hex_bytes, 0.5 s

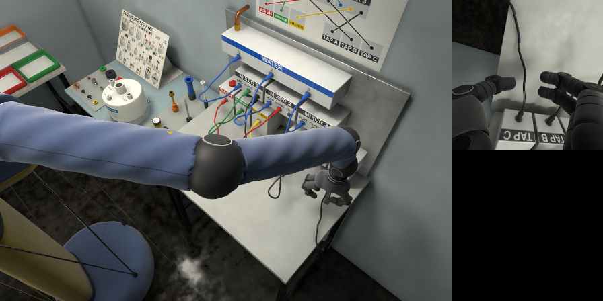R 285 1054 566, -2 99 14, -88 -8 47, 40, tips 0 -32 159, 15 30 160, -15 31 160. Base. Camera 1961, -5 80 60, 100 6 0

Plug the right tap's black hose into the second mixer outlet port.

68D7A6A616D47E3875BD6800800800800800800800800800800800800
